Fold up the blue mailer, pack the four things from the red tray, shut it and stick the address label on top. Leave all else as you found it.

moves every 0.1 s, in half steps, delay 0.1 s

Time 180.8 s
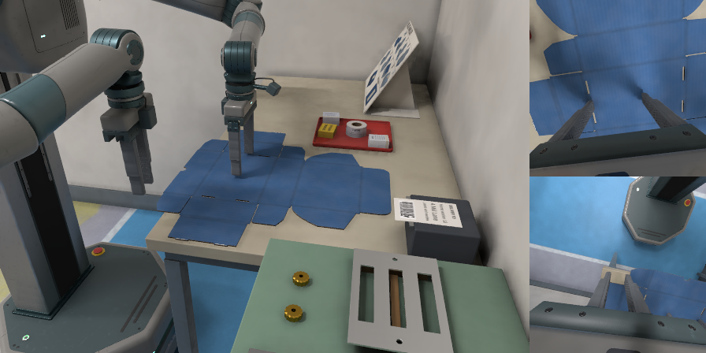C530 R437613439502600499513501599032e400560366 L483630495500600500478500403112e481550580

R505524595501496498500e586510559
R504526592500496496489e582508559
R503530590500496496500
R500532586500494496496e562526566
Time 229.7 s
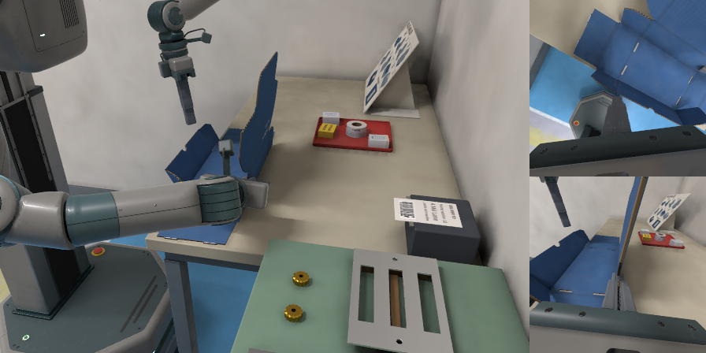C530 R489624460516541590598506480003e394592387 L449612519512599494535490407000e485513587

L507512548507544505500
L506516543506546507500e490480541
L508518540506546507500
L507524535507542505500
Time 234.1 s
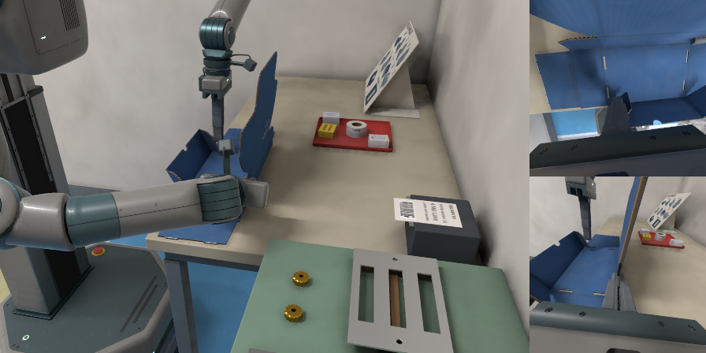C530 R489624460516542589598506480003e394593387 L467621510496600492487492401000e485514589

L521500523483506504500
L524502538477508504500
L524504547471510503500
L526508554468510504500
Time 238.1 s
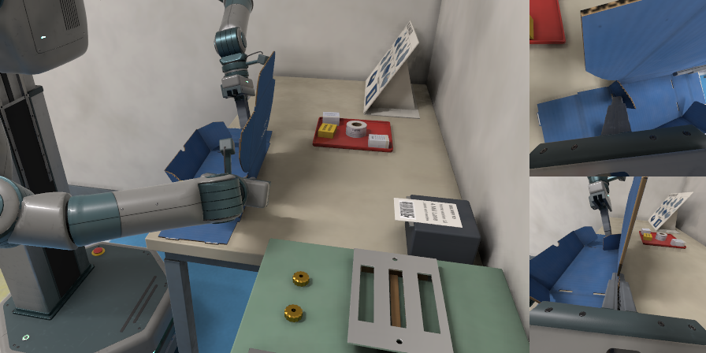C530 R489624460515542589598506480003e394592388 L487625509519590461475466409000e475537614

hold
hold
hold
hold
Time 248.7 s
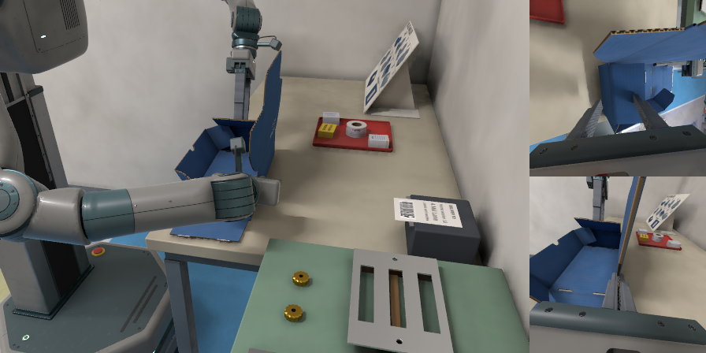C530 R495624461517542589598503480003e399592390 L482611515496587450495450414090e466536630

L483502521513460501516
L477504525514458502500
L474504526514456502513
L474504522514456502500
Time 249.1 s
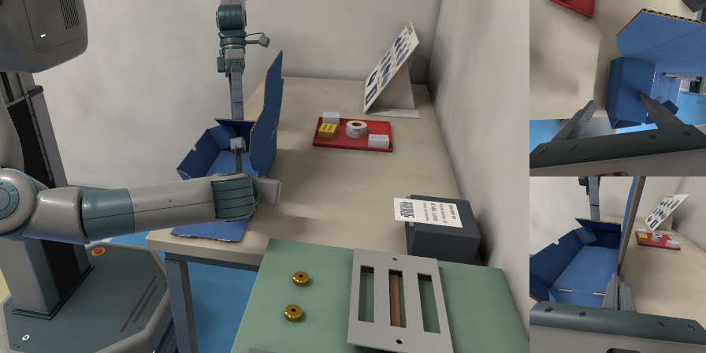C530 R495624461517542589598503480003e399592390 L478611519508590458518457412119e466536631

L474502516512456503500
L474502507510456502500
L474500500507456503503
L474498494506456502500e523518460
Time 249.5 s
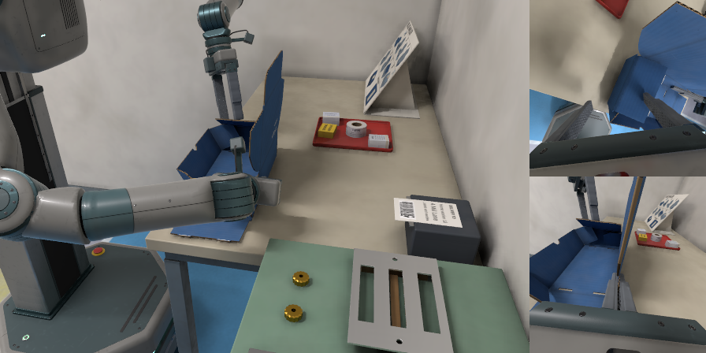C530 R495624461517542589598502480003e399592390 L474612521517593466542462418122e467539628

L476496490505456504500
L476496486505456504500
L476496484503456503500
L479498483502456501500
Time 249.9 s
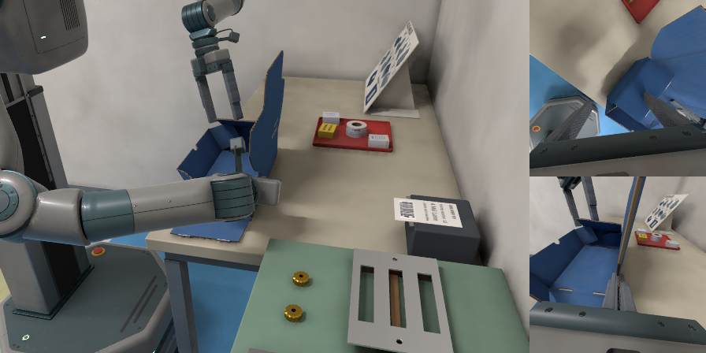C530 R495624461517542589598503480003e399592390 L470611519524594474564465431122e471543619

R497500501500500500500 L483500482501454498500
L486502481500454496500
L487502480498456495500
L487502478498456495500
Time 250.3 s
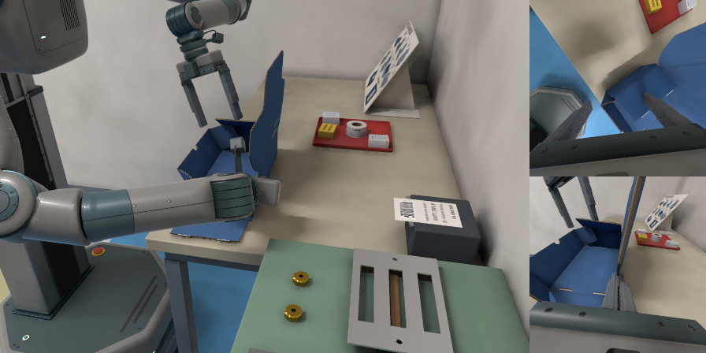C530 R495624461517542589598503480003e399592390 L468611515532593481580463452122e475550608

L489502478498458495500
L493500484497470497500
L495500491
hold
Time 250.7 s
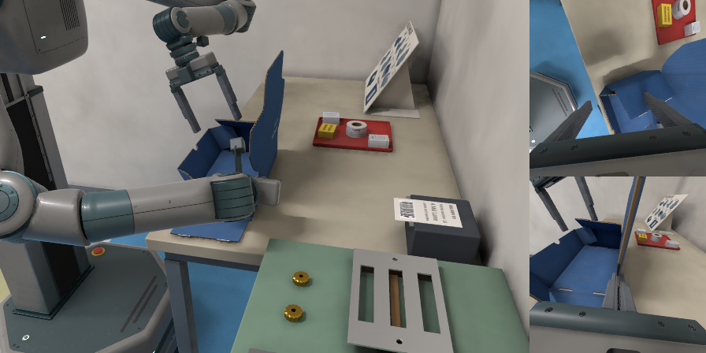C530 R495624461517542589598503480003e399592390 L467611512537592487587461469122e476555599

hold
hold
hold
L508500497498500495486
L516502493496500488472
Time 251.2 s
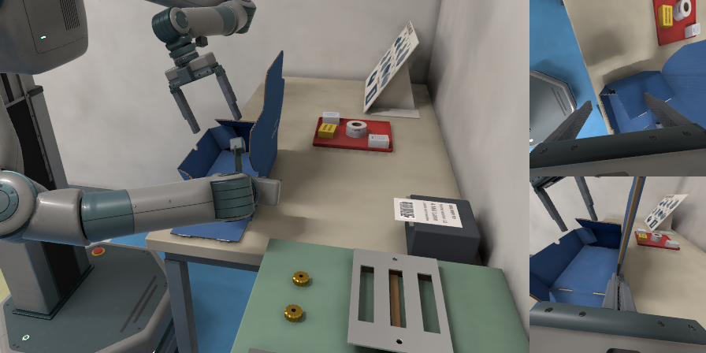C530 R495624461518542589598503480003e399592390 L467611512538592486586460470115e476555598

L518502492495500485500
L515502491496502483494
L516504492494502487500
L515508489496500490495
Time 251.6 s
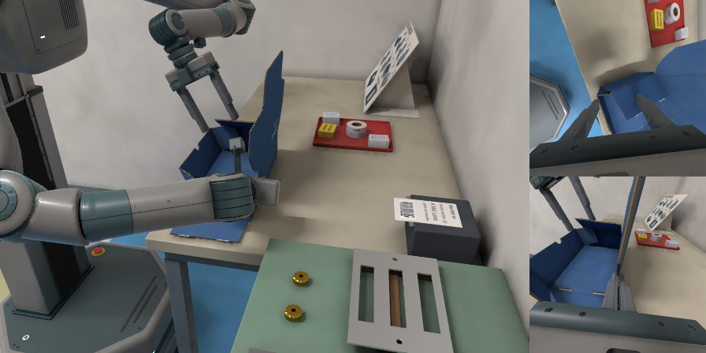C530 R495624461518542589598502479003e399592390 L469611511545588485583452470088e476556597

L515510489495500491500
L513512488494500493496
L512514487
hold
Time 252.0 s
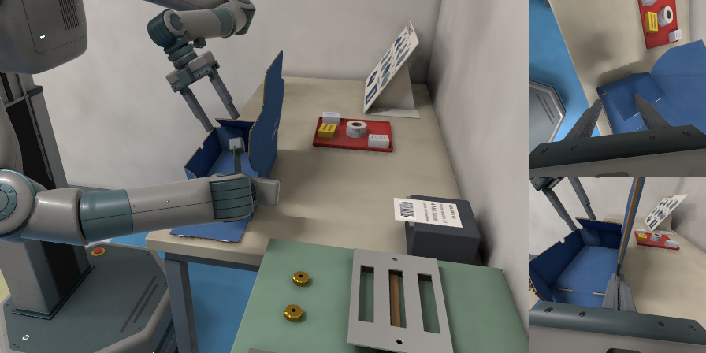C530 R495624461518542589598502479003e399592390 L471610511548587485581450470077e476556597

L505518487495500502500
L502520486497500507497
L502526484496498509500e497502501
L499530482496498509500
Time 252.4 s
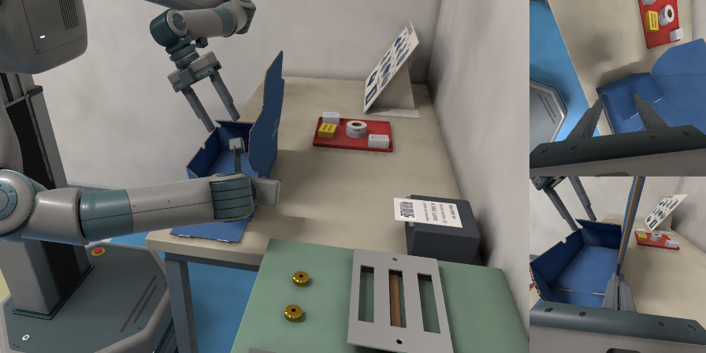C530 R495624461518542589598502479003e399592390 L471611511545589487583454469073e477555596

R499500504 L499534480496498511500
L500540478496500511500
L500538478
L502536479490500503503
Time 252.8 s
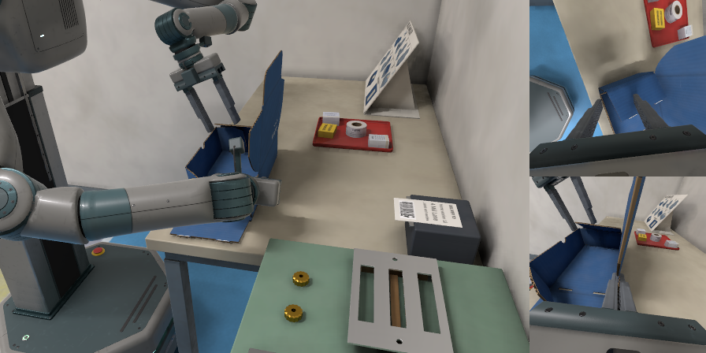C530 R495624461518542589598502479003e399592390 L471612510538592490586461467074e478553594

hold
hold
L497496501496500499497
hold
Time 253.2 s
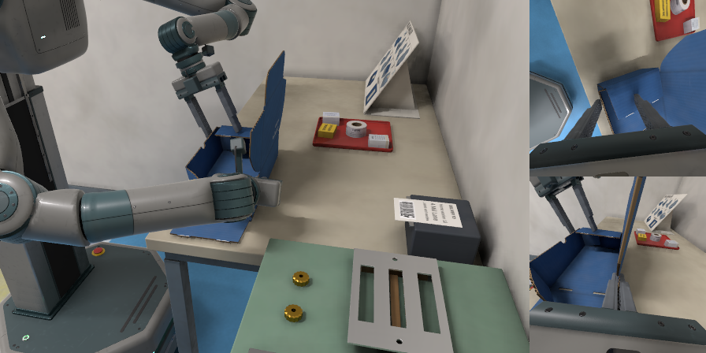C530 R495624461518542589598503479003e399592390 L472616508539591486586459469073e476556595

L497500501
hold
hold
L500504500500500504495
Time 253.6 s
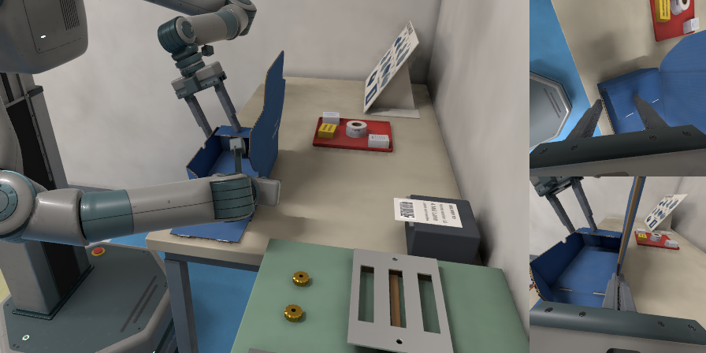C530 R495624461518542589598503479003e399592390 L471616508539591486586459469073e476556595

L503508499503500508493
L503510499503500510500
L503512499503500508500
L502516501503500508500
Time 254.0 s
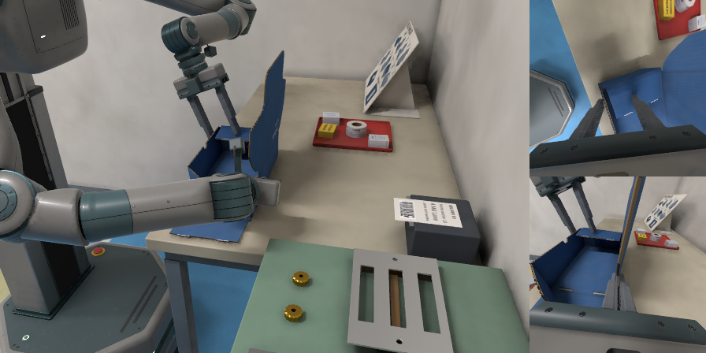C530 R495624461518542589598503479003e398592390 L472617507535593488588463469066e476556596

L501518503503500508500
L499520502503502508500
L499522504501502507503
L499518504501500507503
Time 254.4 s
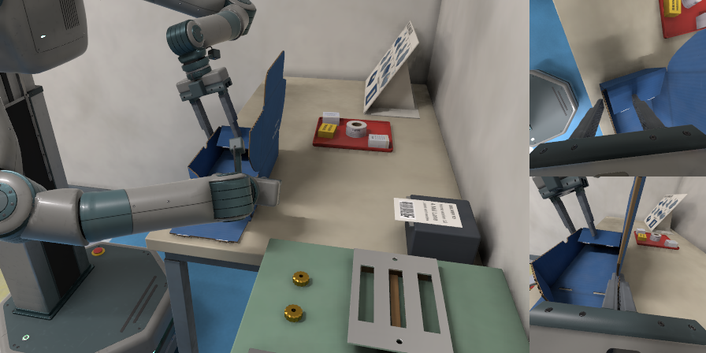C530 R495624461518542589598502479003e398592390 L472620507531594489589467468070e476556596

L499510504500500504495
hold
hold
hold
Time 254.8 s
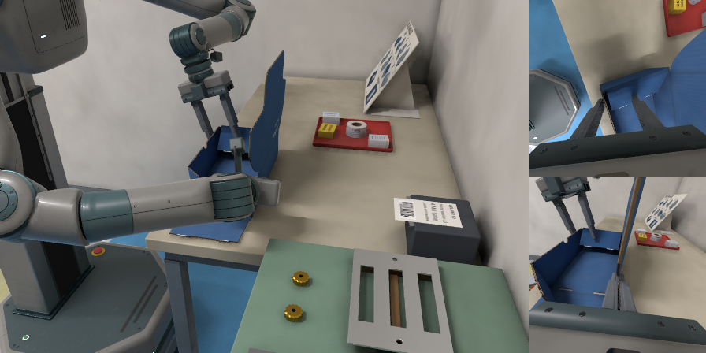C530 R495624461518542589598503479003e398592390 L472621508530595489589469468065e476557596

hold
hold
L494502504502502501509
L491504507502508501516
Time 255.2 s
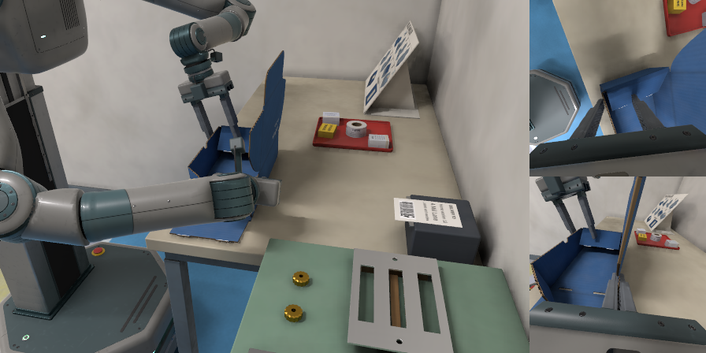C530 R495624461518542589598503479003e398592390 L472621508529595489589469467074e476557596

L490502509501514503500
L491502511501520503504
L492502514501528503500
L493502517501536503500
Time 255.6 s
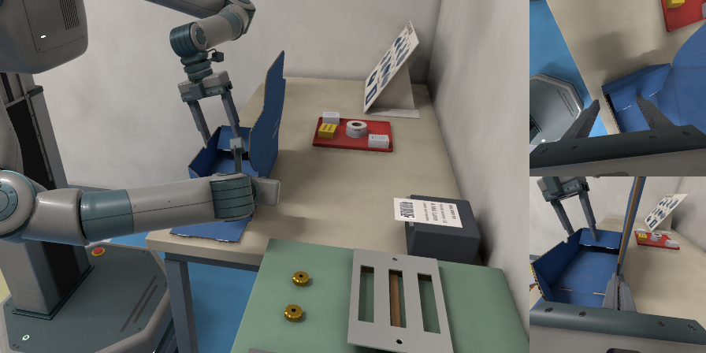C530 R495624461518542589598503479003e399592390 L471622509527595486585469457085e475555600

L496502520501540503500
L500500522503542503500
L503500520503542503500
L505500519501542503503
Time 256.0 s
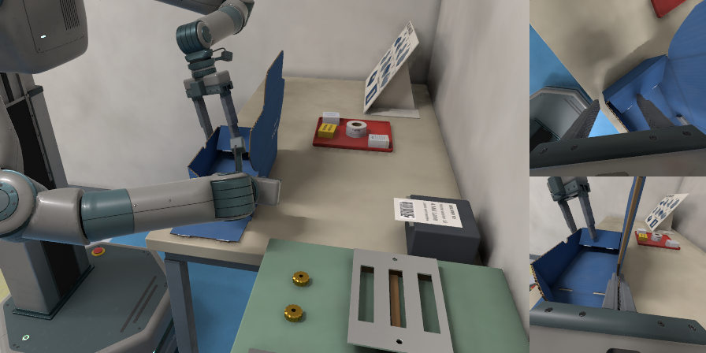C530 R495624461517542589598503480003e399592390 L470622512522596481572471437085e474551607

L507500516501542503500
L510498513502544501491
L511498509502544501500
L511498509504542501493e502466516
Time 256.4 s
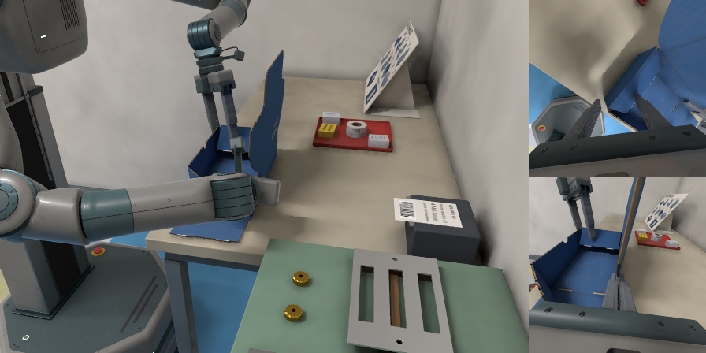C530 R495624461517542589598503479003e399592390 L472622515515596476552472419079e473546614

L513496505504542501500
L514496503504542501491
L515494500504542501500
L513496499504542501492
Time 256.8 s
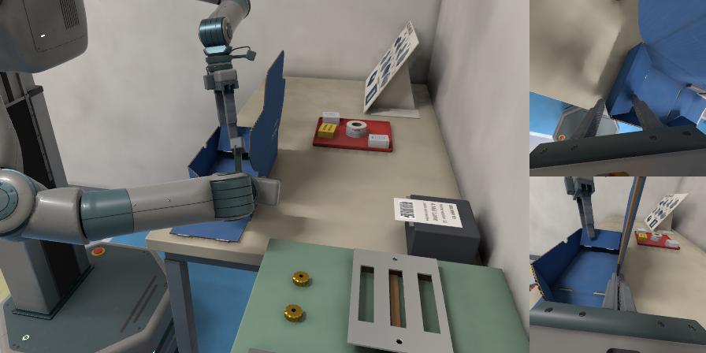C530 R495624461518542589598503479003e399592390 L474621515508596475530474408064e474541615

L513496499504542501500
L512498498504542501492
L512496496503542499500
L509496495503542499493
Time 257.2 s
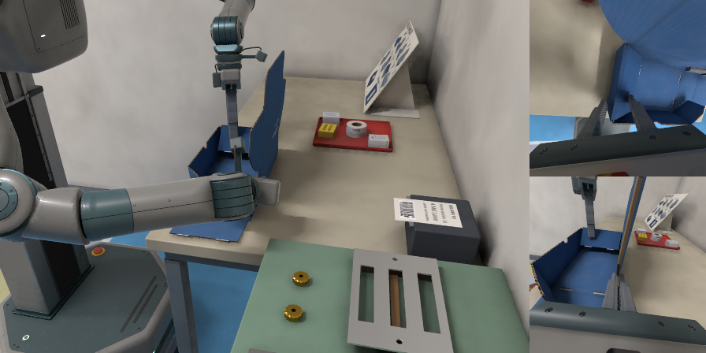C530 R495624461518542589598503479003e399592390 L477621515501597475505475403049e475537614

L507498494504542500500e513480479
L506498496504540500500
L503498497503528499500
hold
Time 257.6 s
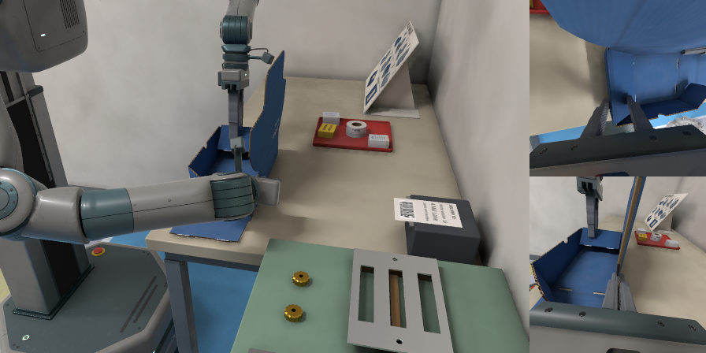C530 R495624461518542589598503479003e399591390 L478620514496597477482477404043e477534611

L499500502500504500500
hold
hold
hold
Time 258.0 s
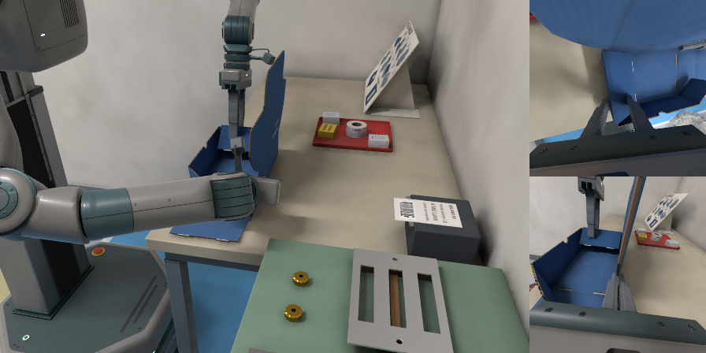C530 R495624461518542589598503479003e399591390 L478620514495597477480476405043e477534611

hold
hold
L498500499503500499497
L498502499504500500507
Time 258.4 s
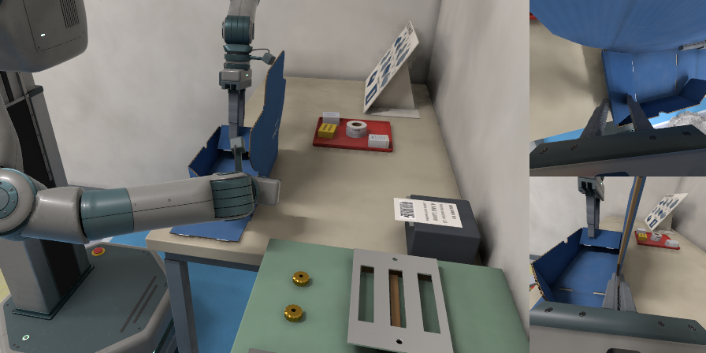C530 R495624461518542589598503479003e399591390 L478620514495597477480477405040e477534611

L501502498507500499507
L500504500509500499500
L500506500510500497490
L500510500510500497494
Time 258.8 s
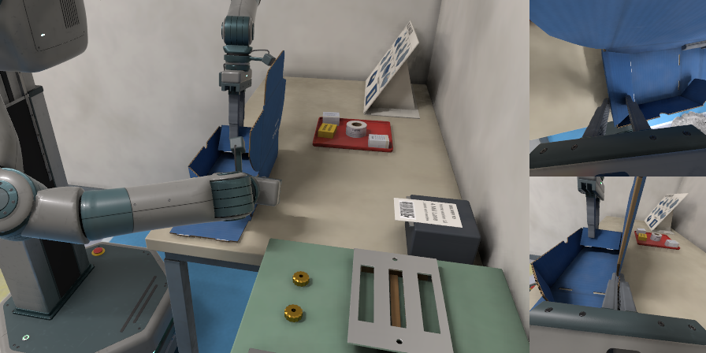C530 R495624461518542589598503479003e399591390 L479621514496598482480481404031e478533608

L502514501512500496495
L500518504514500497493
L500518504514500497492
L500518506512500496500
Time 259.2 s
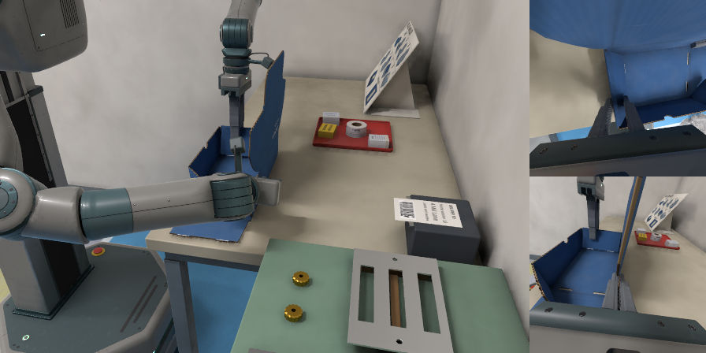C530 R495624461518542589598503479003e399591390 L479623515497599490479490403022e480533603

L498514506510500496492
L499514508510500497500
L498516510512500498492
L500516511
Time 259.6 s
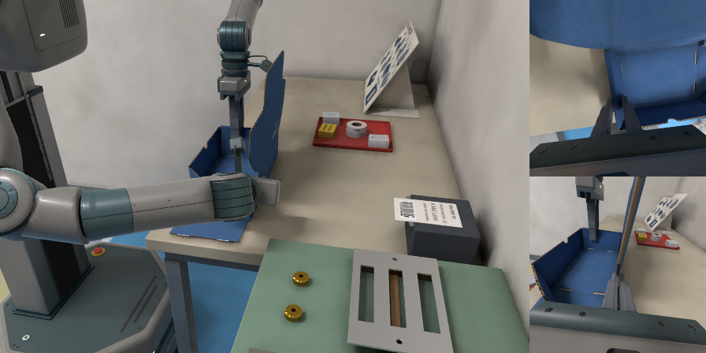C530 R495624461518542589598503479003e399591390 L479623515499600495479495402021e481533600

L499518513510500497500
hold
L499518513509500499500
hold
